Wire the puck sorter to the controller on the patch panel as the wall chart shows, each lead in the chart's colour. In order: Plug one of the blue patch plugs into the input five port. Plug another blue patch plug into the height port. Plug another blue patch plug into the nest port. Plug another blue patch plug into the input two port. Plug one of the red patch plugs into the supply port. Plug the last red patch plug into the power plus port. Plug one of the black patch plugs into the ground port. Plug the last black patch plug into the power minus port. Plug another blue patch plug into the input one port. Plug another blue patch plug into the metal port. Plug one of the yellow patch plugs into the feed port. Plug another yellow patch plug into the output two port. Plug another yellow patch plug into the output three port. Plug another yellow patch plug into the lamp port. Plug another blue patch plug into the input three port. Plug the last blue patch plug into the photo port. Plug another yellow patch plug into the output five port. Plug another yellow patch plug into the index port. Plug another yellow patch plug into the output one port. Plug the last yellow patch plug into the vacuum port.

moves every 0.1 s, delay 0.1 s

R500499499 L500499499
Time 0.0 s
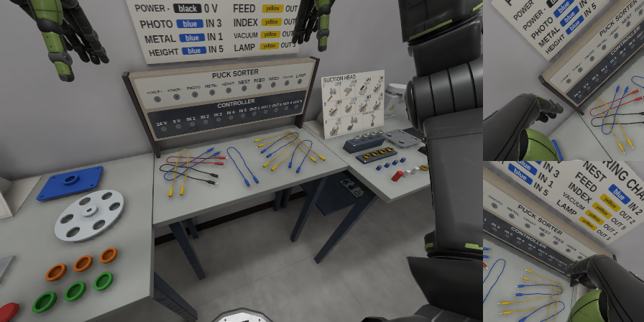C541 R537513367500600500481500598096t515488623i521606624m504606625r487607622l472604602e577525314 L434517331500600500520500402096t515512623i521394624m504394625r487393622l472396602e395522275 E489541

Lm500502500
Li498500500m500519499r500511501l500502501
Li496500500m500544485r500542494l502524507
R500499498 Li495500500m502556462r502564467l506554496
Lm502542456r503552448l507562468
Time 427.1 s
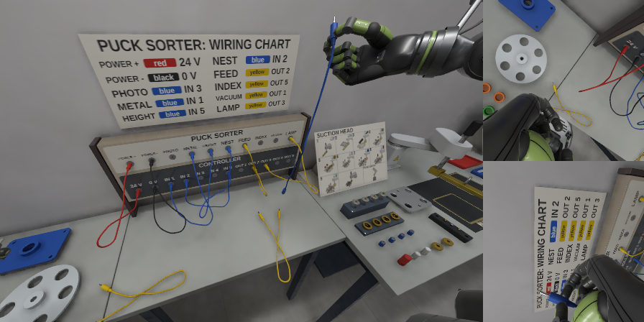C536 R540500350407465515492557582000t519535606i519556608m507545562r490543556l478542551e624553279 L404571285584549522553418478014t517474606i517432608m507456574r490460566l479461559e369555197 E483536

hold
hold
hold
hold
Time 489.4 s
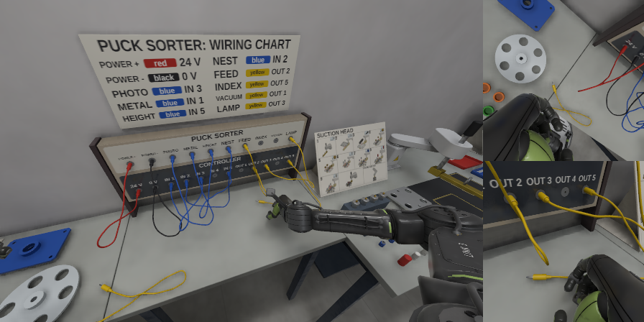C536 R527644363455585527551500586015t517526606i517568608m507544574r490541566l479539560e605584301 L405571285585549521553418478014t517474607i517433607m506456574r490460566l479461560e369555198 E483536

R497507512
hold
R500499501
hold
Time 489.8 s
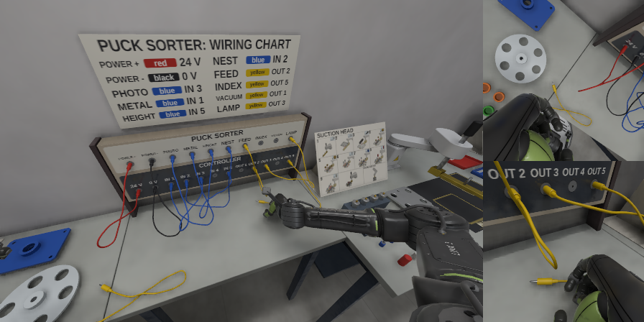C536 R526646367455585527552500586015t517526606i517568608m507544574r490541566l479539560e603585303 L405571285585549521553418478014t517474607i517433607m506456574r490460566l479461560e369555197 E483536

R501499500
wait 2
R499501504
R498502510
R496503517500499501500
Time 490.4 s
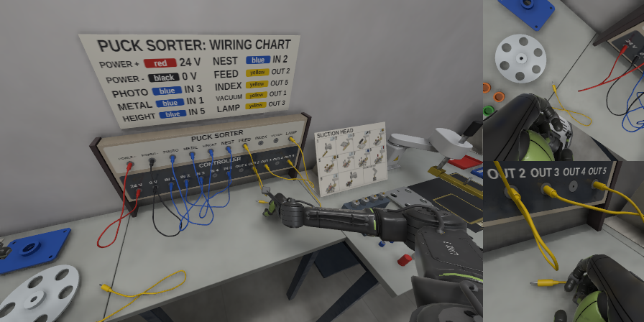C536 R526647369455585527552500586015t517526606i517568608m507544574r490541566l479539560e601586304 L405571285585549521553418478014t517474607i517433607m506456574r490460566l479461560e369555198 E483536

R494504522
R493505523500498500500e486502511
R494506520e487502510
R497508513e490504506
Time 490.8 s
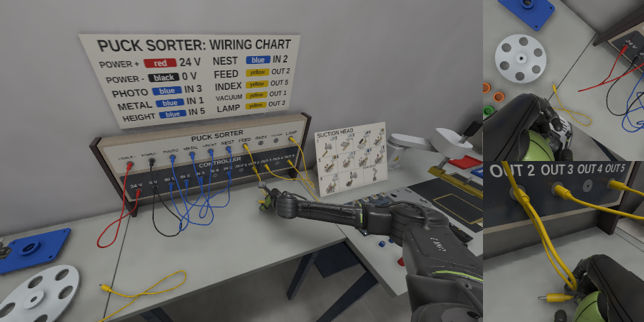C536 R523650378454585526550500587015t517526606i517568608m507544574r490541566l479539560e596587307 L405571285585549521553418478014t517474607i517433607m506456574r490460566l479461560e369555197 E483536

R498510505e493505503
R500509501
R500506500
R500502499
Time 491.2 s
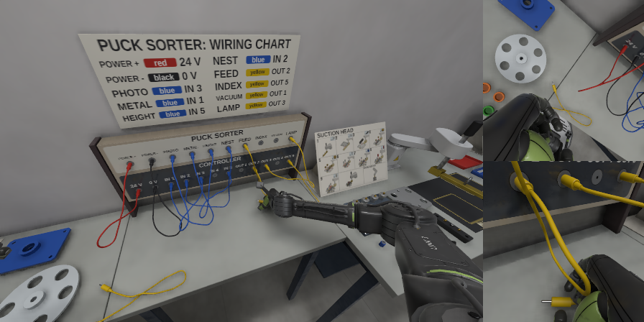C536 R522653380454585526550500587015t517526606i517568608m507544574r490541566l479539560e594589308 L405571285585549521553418478014t517474607i517433607m506456574r490460566l479461560e369555197 E483536

hold
hold
Rt501505500i501494500
hold
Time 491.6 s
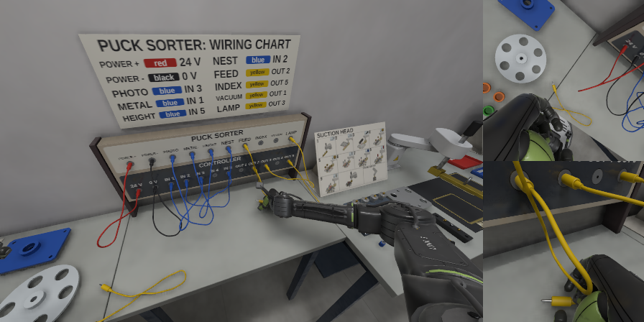C536 R522653380454585526550500587014t517527606i517567608m507544574r490541566l479539560e594589308 L405571285585549521553418478014t517474607i517433607m506456574r490460566l479461560e369555198 E483536

hold
R500501499i500494500
R500500499t500501500i500494500
R500499499t500501500i501494500
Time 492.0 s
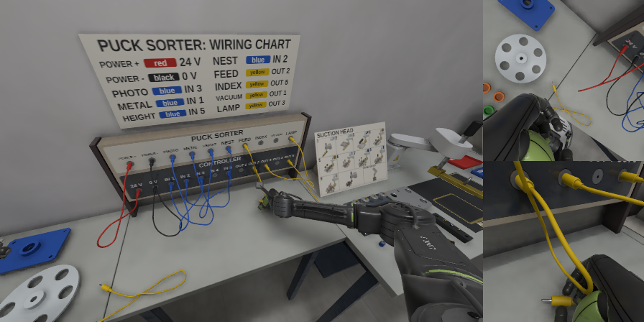C536 R522653380455585526550500587005t518531607i518559608m507544574r490541566l479539560e594589308 L405571285585549521553418478014t517474607i517433607m506456574r490460566l479461560e369555198 E483536

R500496499t500503500i501494500
R500493499t500500499i500498499
R501488500t501507496i502492495m500500499r500500498l500500499
R502482500t502515493i503486491m500500497r500500497l500500497
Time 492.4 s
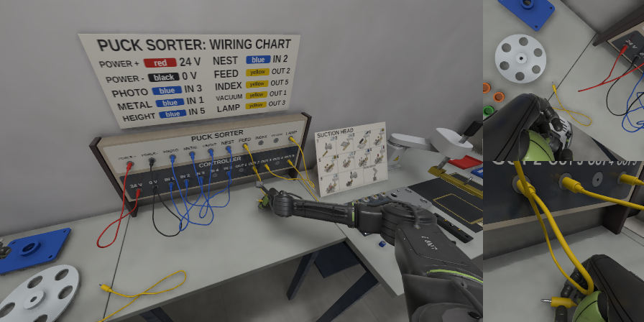C536 R522651380454585526550500587003t518532606i519556608m507544574r490541566l479539559e595588308 L405571285585549521553418478014t517474607i517433607m506456574r490460566l479461560e369555197 E483536

R502483499t502519490i504483489l501500497
Ri503484490m500500497r500500497
Rt502518490m500500497r500500497l501501497
R500499500m500500497
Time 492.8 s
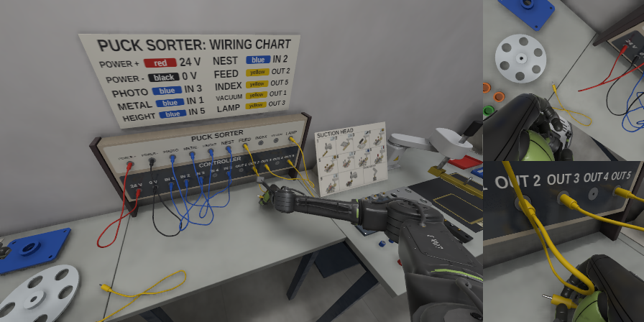C536 R522647380454585526550500587000t518534606i519555607m507544570r490541562l479539556e596586308 L405571285585549521553418478014t517474607i517433607m506456574r490460566l479461560e369555197 E483536

Rt502518490i504484490m500500497r500500497
Ri504483489m500500497r500500497l500500498
R502498498
R503498493m500500497r500501497l500500498
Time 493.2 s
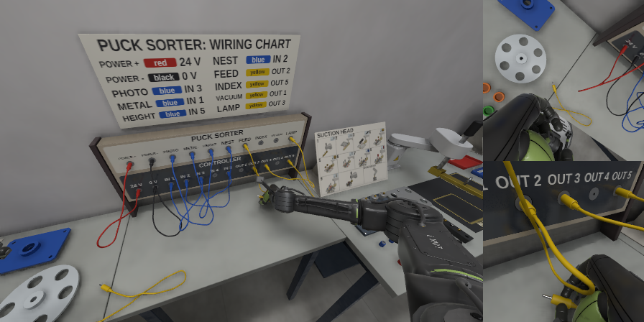C536 R522647380454585526550500587000t518534607i519554608m507544566r490541559l479540553e596586308 L405571285585549521553418478014t517474607i517433607m506456574r490460566l479461560e369555197 E483536

R505498486
R508498475
R512498466t502519489m500501498r499501499l500501499
R514498459e521492484
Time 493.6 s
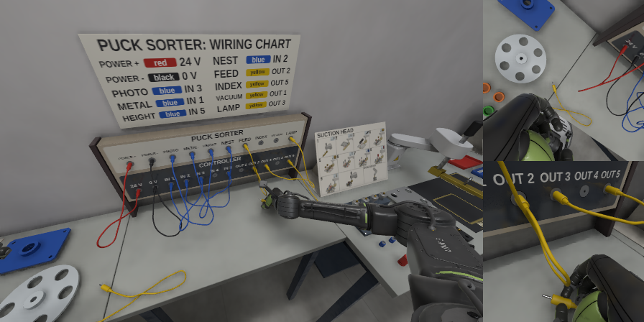C536 R526646368454585526550500587001t518534607i519554608m507545563r490542557l479540552e602585304 L405571285585549521553418478014t517474607i517433607m506456574r490460566l479461560e369555197 E483536

R514496458e521490484
R512486466497503502500e517488487
R509475476494507504500r500501499l500501499e513486492
R506458491491512507500e508481499
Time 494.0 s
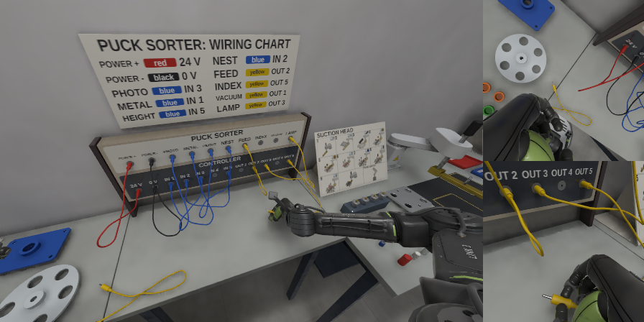C536 R530640356453585526554505584001t518534607i519554608m507545563r490542556l478541551e609580298 L405571285585549521553418478014t517474607i517433607m506456574r490460566l479461560e369555198 E483536

R503446502487517510500
R501438512485519512500
R498438520485521514500
R496441528486522516500
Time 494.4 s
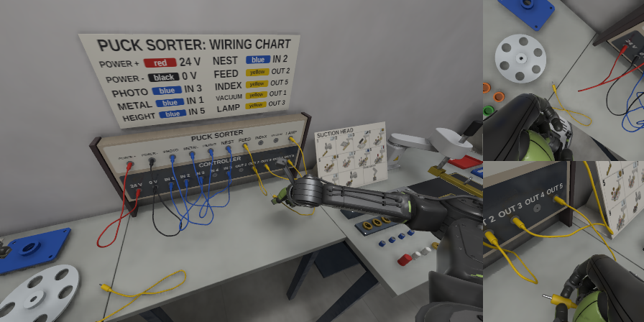C536 R531616360446581523572530563001t518534607i519554608m507545563r490543556l478542550e608573302 L405571285585549521553418478014t517474607i517433607m506456574r490460566l479461560e369555198 E483536

R493445533487522518500e480488523
R493449536489521518500e478488523
R492454537492520517500e475490523
R491466534495515513500
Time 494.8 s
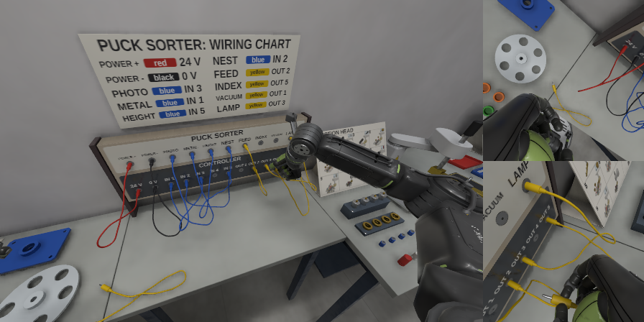C536 R527595376435569530575557532001t518534607i519554608m507545563r490543556l478542550e599568311 L405571285585549521553418478014t517474607i517433607m506456574r490460566l479461560e369555197 E483536

R489479531497510509500
R489491528
R489498525
R492501519
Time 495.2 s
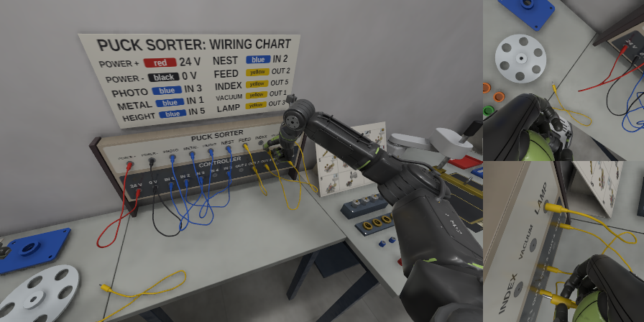C536 R522589388432565533573564523001t518534607i519554608m507545563r490543556l478542550e589567318 L405571285585549521553418478014t517474607i517433607m506456574r490460566l479461560e369555197 E483536

R495500513
R498499506
R500499501
hold
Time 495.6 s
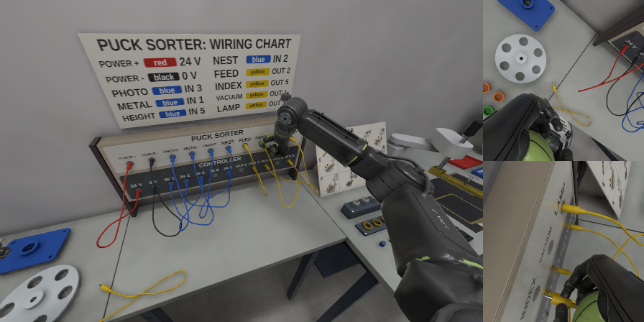C536 R520590392432565534573564524001t518534607i519554608m507545563r490543556l478542550e586567320 L405571285585549521553418478014t517474607i517433607m506456574r490460566l479461560e369555197 E483536

hold
hold
R500502501
R498504503
R498503504
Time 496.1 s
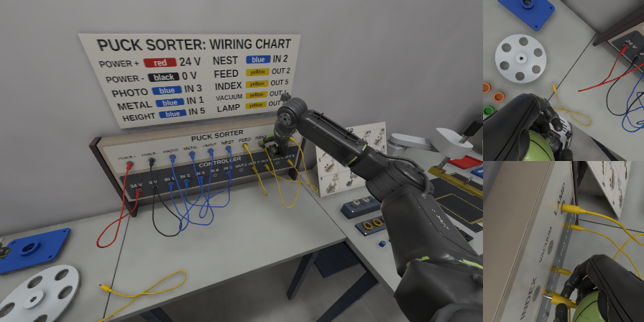C536 R520591393432565534573564524001t518534607i519554608m507545563r490543556l478542550e585568320 L405571285585549521553418478014t517474607i517433607m506456574r490460566l479461560e369555197 E483536

R499500505500501500500
R500497504499502500500
R500496503497504500500
R500495503497505499500
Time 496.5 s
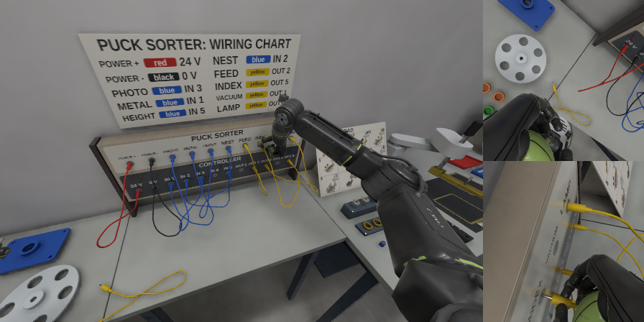C536 R519591395433566534574564522001t518534607i519554608m507545563r490543556l478542550e583567321 L405571285585549521553418478014t517474607i517433607m506456574r490460566l479461560e369555197 E483536

R500494503497505499500
hold
R501497502
hold
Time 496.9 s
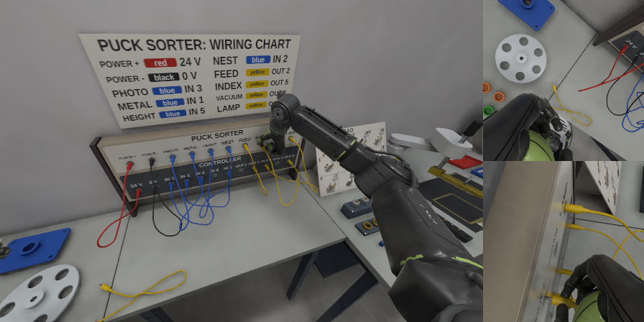C536 R519590396435568535575564515001t517534607i519555608m507545563r490543556l478542550e580566323 L405571285585549521553418478014t517474607i517433607m506456574r490460566l479461560e369555198 E483536

hold
hold
R500496505499502500500
R499495509498503500500
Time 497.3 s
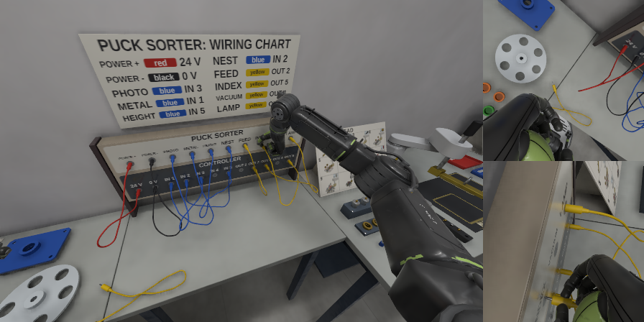C536 R519590396436568535575564515001t517534607i519555608m507545563r490543556l478542550e579566323 L405571285585549521553418478014t517474607i517433607m506456574r490460566l479461560e369555198 E483536

R498495510
R498495511500501500500
R497497509
R497499506
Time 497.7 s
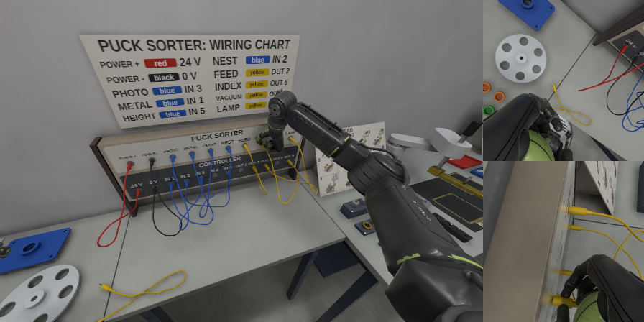C536 R518589399437570534576564511000t515535606i519555608m507545563r490543556l478542550e575564325 L405571285585549521553418477014t517474607i517433607m506456574r490460566l479461560e369555198 E483536

R498499507
R499499508
R499498509
R498497509
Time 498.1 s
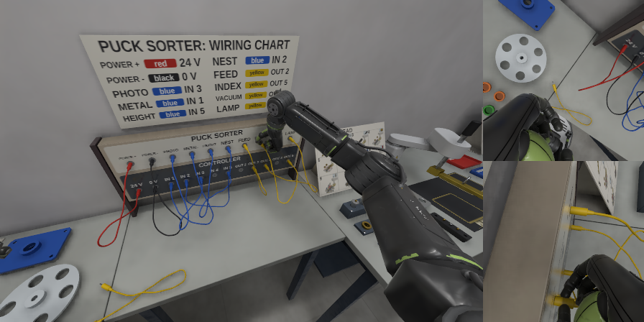C536 R518589400437569535576564511000t514535606i519555608m507545563r490543556l478542550e574564326 L405570285585549522553418477014t517474607i517433607m506456574r490460566l479461560e369555199 E483536

R498498509
R498499508
R500499503
R501499499e505498499
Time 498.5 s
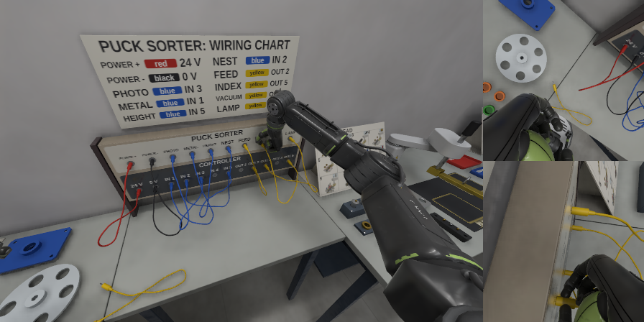C536 R518589401437569535576564511000t513535606i519555608m507545563r490543556l478542550e575565326 L405570285585549522553418477014t517474607i517433607m506456574r490460566l479461560e369555199 E483536

R501499499e504498499
Re501498500
hold
hold
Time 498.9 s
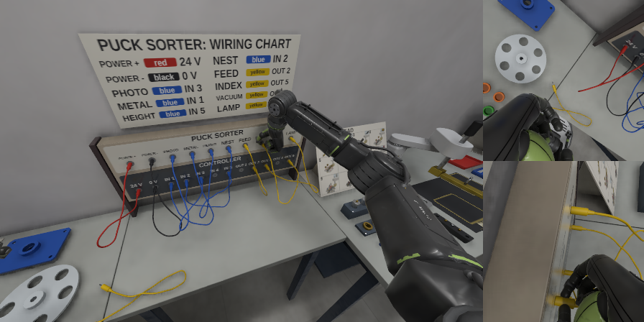C536 R518589399437569535576564511000t514535606i519555608m507545563r490543556l478542550e576564325 L405571285585549521553418478014t517474607i517433607m506456574r490460566l479461560e369555198 E483536

R500498501
R500498502
R500498503
Rt505518490
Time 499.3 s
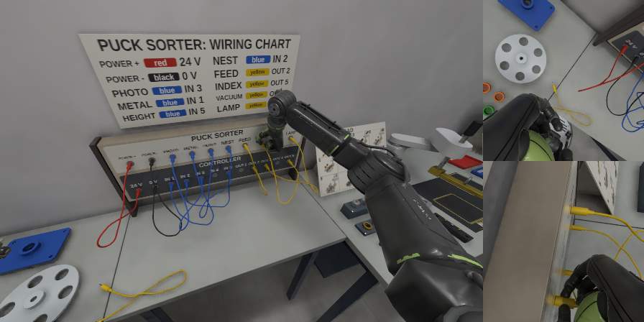C536 R518589399437569535576564511000t514535606i519555608m507545563r490543556l478542550e576564325 L405570285585549521553418477014t517474607i517433607m506456574r490460566l479461560e369555198 E483536

R500498503t505512493i503489492m500499503r500499502l500499501
Rt504501498i500502497m499498507r500498506l501499503
R500499503t503493500i499511499m499499507l501498507
Ri499512500l501499505
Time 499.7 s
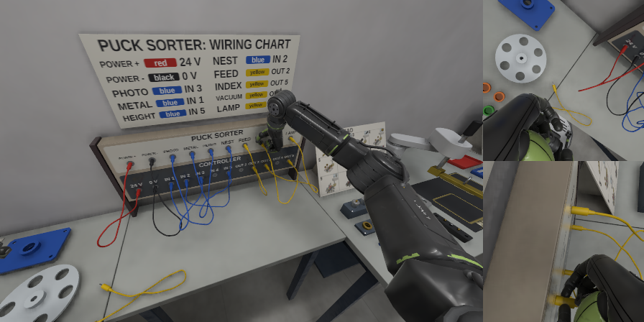C536 R518589400437569535576564511002t516534605i518559606m506543568r490541560l479540554e575564325 L405571285585549521553418478014t517474607i517433607m506456574r490460566l479461560e369555198 E483536

Rt502492501i499511501m500500502r500500502l500499503
Rt501495501i499504500m500500503r500500503l500500502
Rm500500503
R501498499t502497501i500499500m500500504l500500502
